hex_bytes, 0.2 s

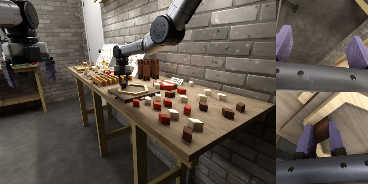R -91 221 854, 0 100 0, 100 0 4, 25. L -318 96 449, 0 100 0, 57 0 82, 94. Base. Camera 274, -1 31 95, 100 3 0

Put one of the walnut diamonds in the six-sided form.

8047F97FE8017FF7E49F4800800800800800800000800800800
